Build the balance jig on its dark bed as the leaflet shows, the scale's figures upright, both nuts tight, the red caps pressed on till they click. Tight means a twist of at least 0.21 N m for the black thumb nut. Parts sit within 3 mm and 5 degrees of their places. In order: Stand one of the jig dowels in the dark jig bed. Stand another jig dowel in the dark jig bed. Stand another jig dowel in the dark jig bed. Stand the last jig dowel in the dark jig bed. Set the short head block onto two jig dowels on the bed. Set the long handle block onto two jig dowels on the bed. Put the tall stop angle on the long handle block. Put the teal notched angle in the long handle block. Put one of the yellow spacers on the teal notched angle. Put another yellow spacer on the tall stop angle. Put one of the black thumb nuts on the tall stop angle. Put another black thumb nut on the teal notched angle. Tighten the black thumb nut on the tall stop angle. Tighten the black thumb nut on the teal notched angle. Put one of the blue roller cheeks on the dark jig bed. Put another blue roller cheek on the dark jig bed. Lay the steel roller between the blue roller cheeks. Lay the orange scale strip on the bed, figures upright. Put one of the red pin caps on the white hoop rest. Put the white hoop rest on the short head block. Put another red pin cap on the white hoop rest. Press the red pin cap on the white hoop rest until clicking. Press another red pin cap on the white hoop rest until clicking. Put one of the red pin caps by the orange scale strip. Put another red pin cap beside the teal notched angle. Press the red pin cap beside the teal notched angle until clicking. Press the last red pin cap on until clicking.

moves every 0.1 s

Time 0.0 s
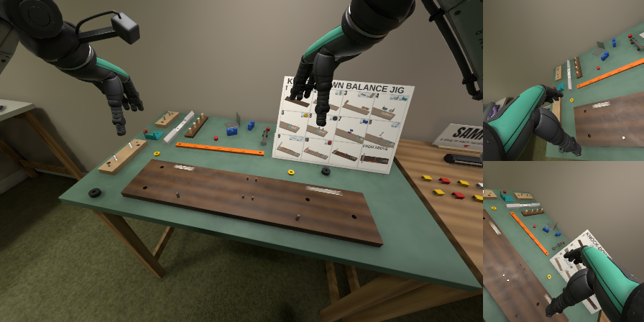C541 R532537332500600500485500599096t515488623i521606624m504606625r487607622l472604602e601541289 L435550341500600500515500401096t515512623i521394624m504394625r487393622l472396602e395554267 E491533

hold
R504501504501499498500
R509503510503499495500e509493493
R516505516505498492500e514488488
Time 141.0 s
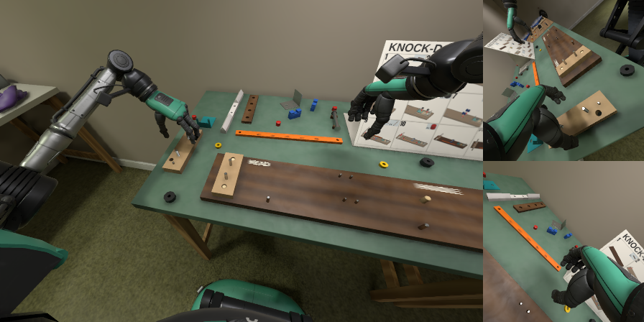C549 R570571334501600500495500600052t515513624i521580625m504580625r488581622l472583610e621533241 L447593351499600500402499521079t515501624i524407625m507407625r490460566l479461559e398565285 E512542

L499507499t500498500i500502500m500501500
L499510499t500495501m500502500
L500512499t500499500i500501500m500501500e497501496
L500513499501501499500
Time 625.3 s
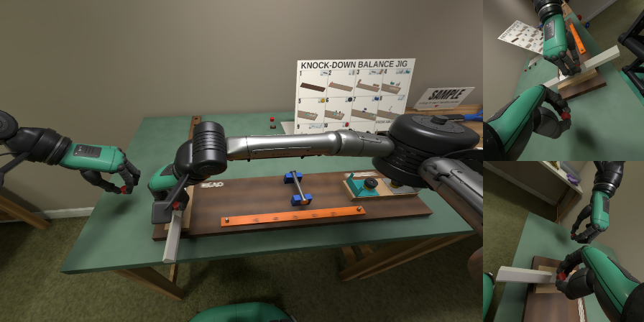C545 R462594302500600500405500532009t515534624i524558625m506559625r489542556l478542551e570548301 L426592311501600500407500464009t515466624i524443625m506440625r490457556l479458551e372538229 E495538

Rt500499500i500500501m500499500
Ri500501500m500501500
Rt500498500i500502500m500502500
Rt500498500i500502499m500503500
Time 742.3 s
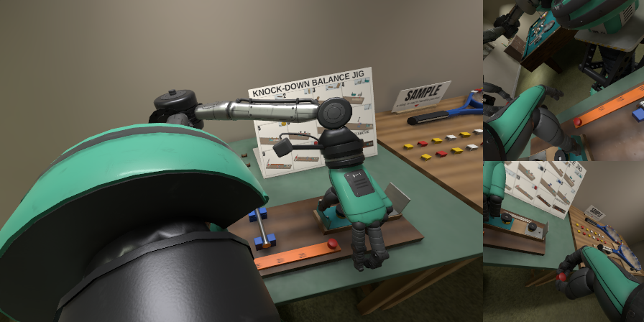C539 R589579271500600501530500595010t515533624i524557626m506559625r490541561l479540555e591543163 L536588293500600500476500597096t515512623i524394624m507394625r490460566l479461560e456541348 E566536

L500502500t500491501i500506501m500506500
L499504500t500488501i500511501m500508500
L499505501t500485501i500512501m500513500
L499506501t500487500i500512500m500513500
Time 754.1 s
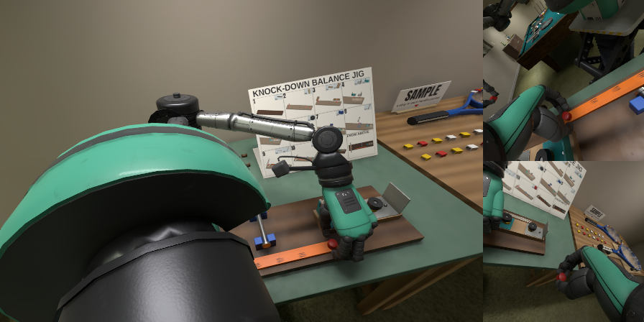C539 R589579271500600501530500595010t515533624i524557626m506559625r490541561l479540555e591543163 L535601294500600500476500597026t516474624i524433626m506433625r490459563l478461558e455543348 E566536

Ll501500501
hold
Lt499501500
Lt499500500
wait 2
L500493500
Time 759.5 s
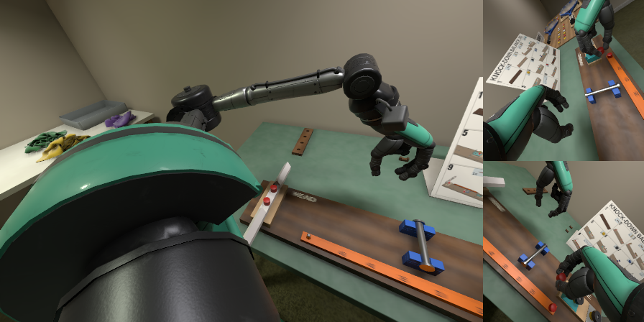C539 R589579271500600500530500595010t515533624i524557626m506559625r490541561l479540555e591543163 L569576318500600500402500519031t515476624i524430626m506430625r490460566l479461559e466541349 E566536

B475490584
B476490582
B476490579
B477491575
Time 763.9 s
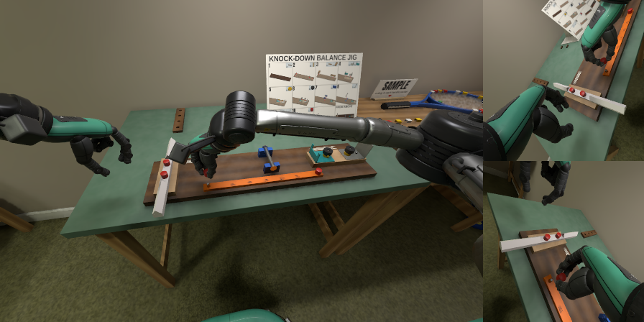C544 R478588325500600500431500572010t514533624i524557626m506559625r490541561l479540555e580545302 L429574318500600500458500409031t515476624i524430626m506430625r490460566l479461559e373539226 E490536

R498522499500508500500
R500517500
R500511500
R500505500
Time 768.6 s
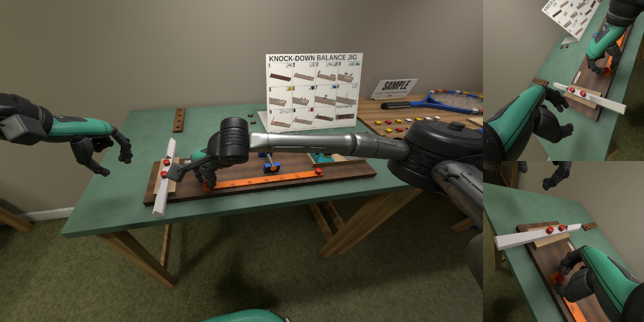C544 R477596324500600500436500577023t515528624i524566625m506566625r490540566l479539559e579549302 L429574318500600500458500409031t515476624i524430626m506430625r490460566l479461559e373539226 E490536

R500492500501500499500t500502500m500497500
R501495501t500504500i500496500m500496500
R502498501m500496500
Rt500503500i500496500m500495500
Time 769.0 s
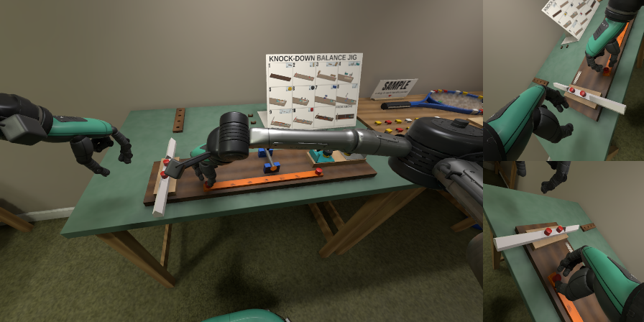C544 R478594325501600501436500577015t515532624i524562625m506561625r490540566l479539559e579547302 L429574318500600500458500409031t515476624i524430626m506430625r490460566l479461559e373539226 E490536

Rt500503500i500496500
R500499500t500503500i500496500m500496500
Rt500503500i500496500m500495500
R501499501t500503500i500495500
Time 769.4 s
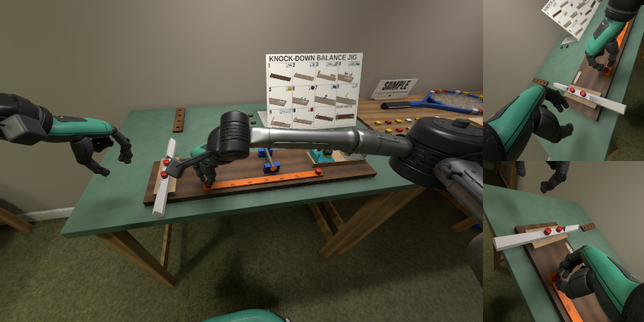C544 R478594325501600501436500577007t515535624i524558625m506556625r490540566l479539559e579547302 L429574318500600500458500409031t515476624i524430626m506430625r490460566l479461559e373539226 E490536

Rt500503500i500495500m500495500
Rt499503500i500495500m500496500
Rt499504500i500495500
Rt500504500
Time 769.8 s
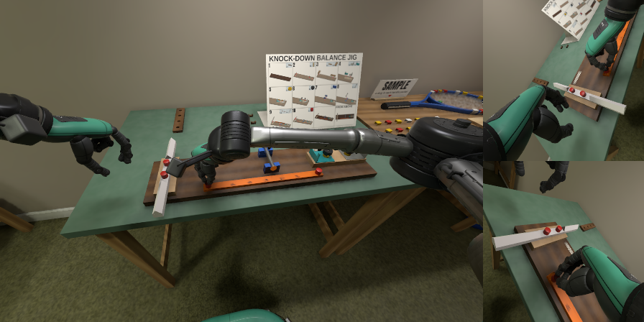C544 R478594325501600501436500577000t515539624i524552626m506551625r490540566l479539559e579547302 L429574318500600500458500409031t515476624i524430626m506430625r490460566l479461559e373539226 E490536

Rt500504500
Rt500502499i499498499m500498499
Rt501512496i498494498m500494497r500500499l500500499
Rt503522490i496489495m499489494r500500497l501500497
Rt504529485i496486493m499486491
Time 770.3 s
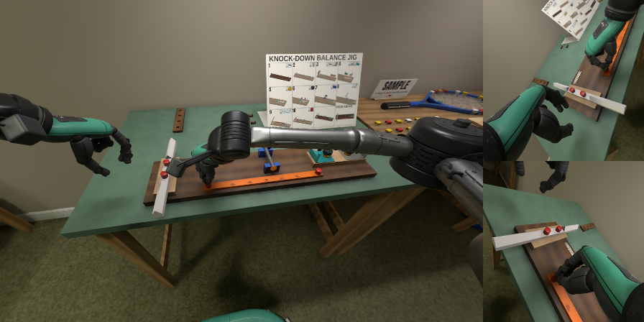C544 R478594325501600501436500577000t514544623i523549625m505549625r490540564l479539558e579547302 L429574318500600500458500409031t515476624i524430626m506430625r490460566l479461559e373539226 E490536

Ri496486493m499487492r500500497
Rt505526487r500500497l500500498
Rt505525487l500500498
Rr500500497l500500498
Rr500500497l500501498
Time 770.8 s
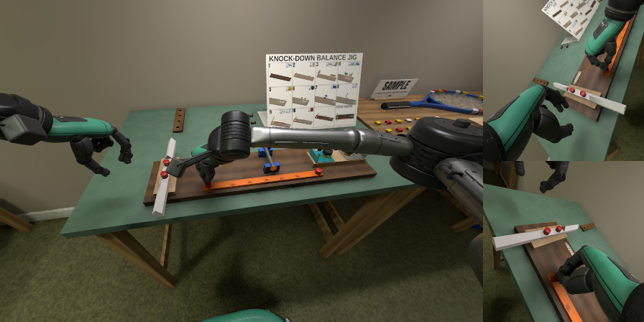C544 R478594325501600501436500577000t514545623i522551625m505548624r490540560l479539555e579547302 L429574318500600500458500409031t515476624i524430626m506430625r490460566l479461559e373539226 E490536

Rl500501498
Rr500501498l500501498
R499500499r499501498l500501498
R499501499
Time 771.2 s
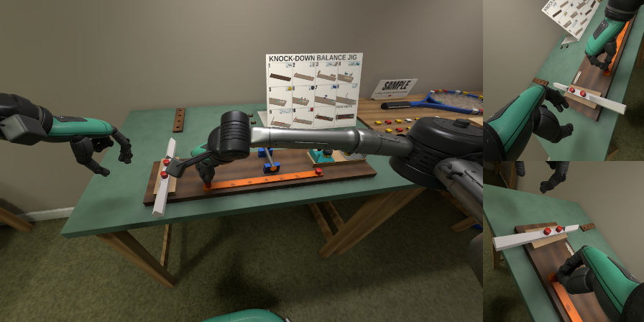C544 R478594325501600501436500577000t514545623i522551625m505548624r490541557l479540552e579547302 L429574318500600500458500409031t515476624i524430626m506430625r490460566l479461559e373539226 E490536

R499502499r499501499l500501499
R499502499l500501499
R498502499r500502499
R499502500
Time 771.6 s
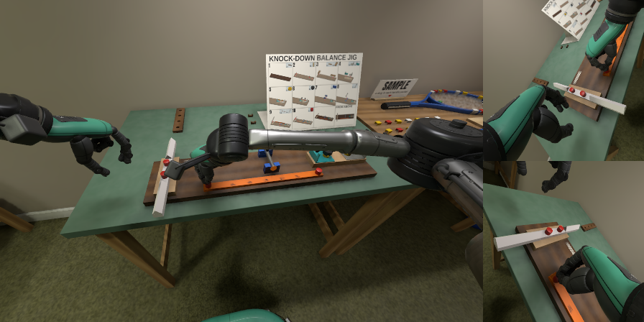C544 R477595325501600501436500577000t514545623i522551625m505548624r490542556l478542551e579548303 L429574318500600500458500409031t515476624i524430626m506430625r490460566l479461559e373539226 E490536

R499502500
R500503500
R500504500
R501504500
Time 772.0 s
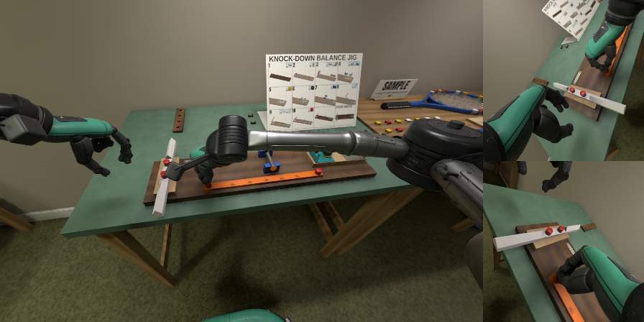C544 R477595325501600501436500577000t514545623i522550625m505548624r490543556l478542551e578548303 L429574318500600500458500409031t515476624i524430626m506430625r490460566l479461559e373539226 E490536

R501505499
R501507500
R501508500
R502508499
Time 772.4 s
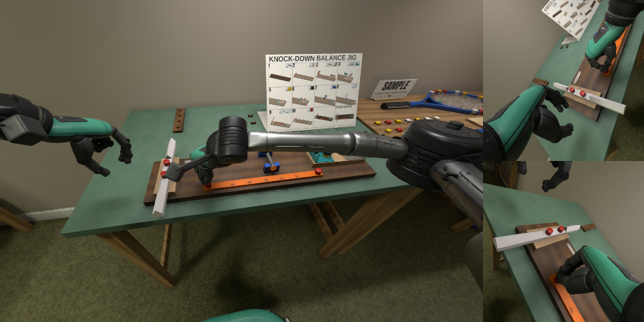C544 R477596325500600501436499577000t514545623i521550625m505548624r490543556l478542551e578548303 L429574318500600500458500409031t515476624i524430626m506430625r490460566l479461559e373539226 E490536

R501509499
R501510500
R501511500
hold
hold
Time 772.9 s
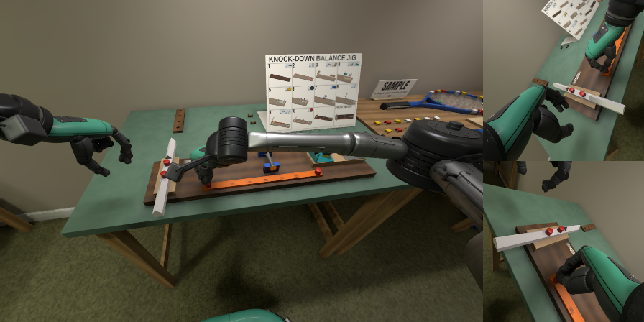C544 R477596325500600502436499577000t514545623i521550625m505548624r490543556l478542551e578549303 L429574318500600500458500409031t515476624i524430626m506430625r490460566l479461559e373539226 E490536

R501510500
R501508500
R501505499
R501502499
R501499499
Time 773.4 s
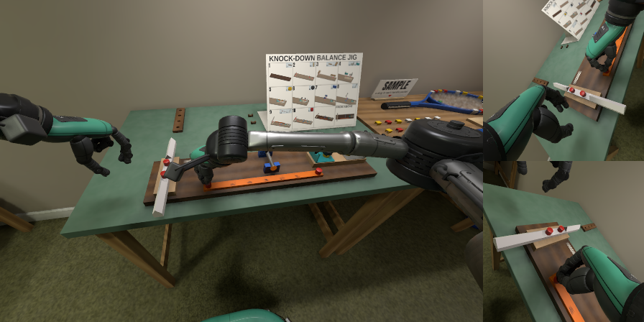C544 R477596325501600501436500577000t514545622i522550625m505548624r490543556l478542551e578548303 L429574318500600500458500409031t515476624i524430626m506430625r490460566l479461559e373539226 E490536

R501496499
R501495499
R501495500
hold
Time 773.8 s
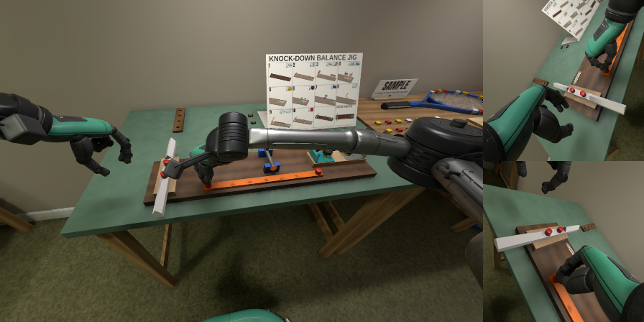C544 R477594325501600501436500577000t514545622i522550625m505548624r490543556l478542551e579548303 L429574318500600500458500409031t515476624i524430626m506430625r490460566l479461559e373539226 E490536

hold
hold
R500501500
R500502499
R500503499
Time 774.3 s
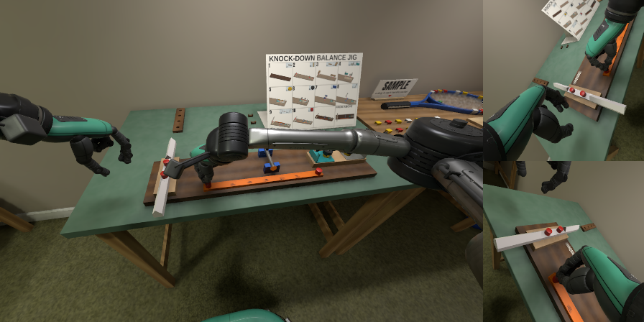C544 R477594325501600501436500577000t514545622i522550625m505548624r490543556l478542551e579548303 L429574318500600500458500409031t515476624i524430626m506430625r490460566l479461559e373539226 E490536

R500504500
R500504500
R500504500
R500505499
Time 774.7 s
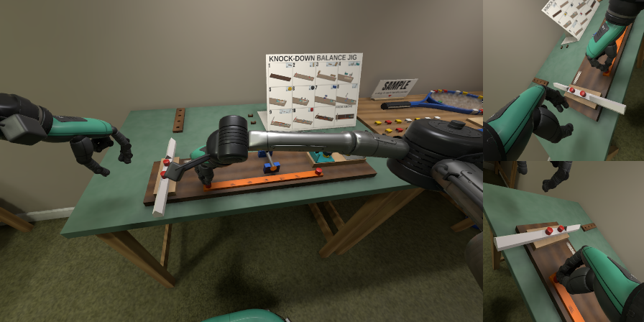C544 R477596325501600501436500577000t514545622i522550625m505548624r490543556l478542551e579548303 L429574318500600500458500409031t515476624i524430626m506430625r490460566l479461559e373539226 E490536

R501507499
R501508500
R501510500
R501511499
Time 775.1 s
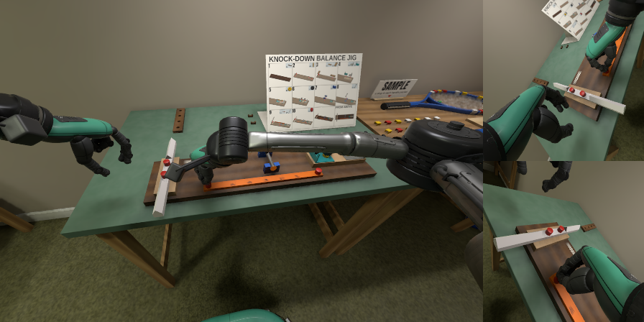C544 R477596325500600502436499577000t514545623i521550625m505548624r490543556l478542551e579549303 L429574318500600500458500409031t515476624i524430626m506430625r490460566l479461559e373539226 E490536

R502513499
R502514499
R502516500
hold
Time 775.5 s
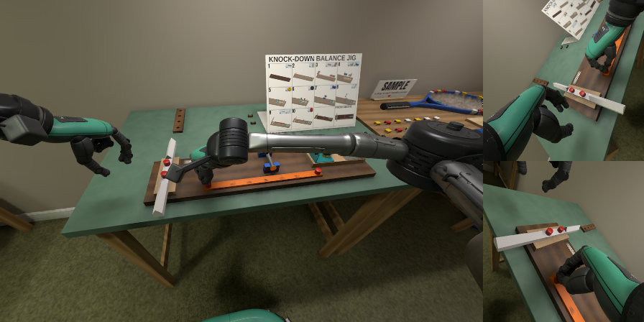C544 R476596326499600502436498577000t514545622i521550625m505548624r490543556l478542551e578549303 L429574318500600500458500409031t515476624i524430626m506430625r490460566l479461559e373539227 E490536

R502517499
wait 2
R502516500
R502514499
R501511499
R501508499
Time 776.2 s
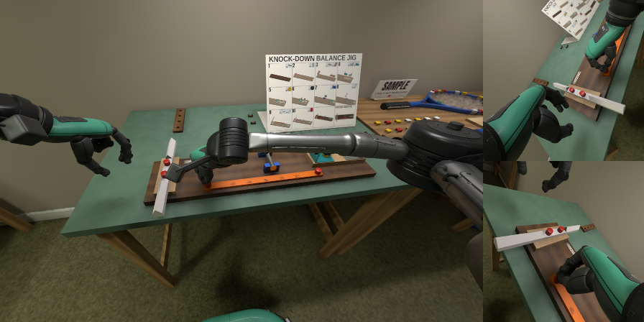C544 R477596325500600502436498577000t514545622i521550625m505548624r490543556l478542551e579549303 L429574318500600500458500409031t515476624i524430626m506430625r490460566l479461559e373539226 E490536

R501505499498500499500
R501502499
R501499499
R501497499
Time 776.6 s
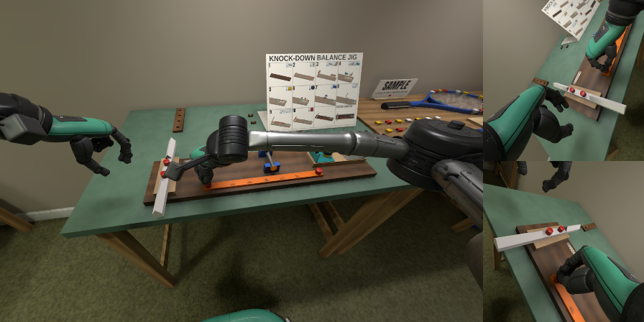C544 R477595325500600500436500577000t514546622i522550625m505548624r490543556l478542551e579548303 L429574318500600500458500409031t515476624i524430626m506430625r490460566l479461559e373539226 E490536

R501495499
R500495500
hold
hold
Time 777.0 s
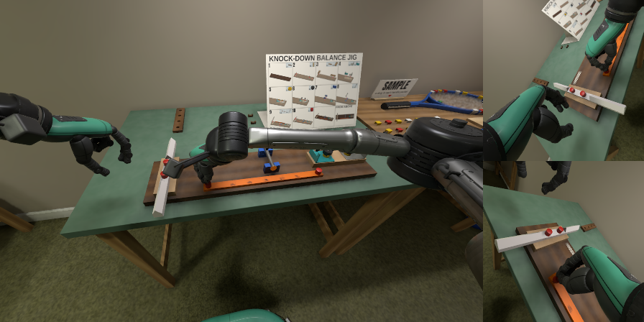C544 R477594324501600500436500577000t514546622i522550625m505548624r490543556l478542551e579548303 L429574318500600500458500409031t515476624i524430626m506430625r490460566l479461559e373539226 E490536

hold
Rt504521489i498487493m500491494r500500501l500500501
Rt502505497i500499498m500502498r500498503l500500503
Rt501487502i502510501m501511501r500499505l501498507
Rt501480503i502513501m502517502r500498505l501498504
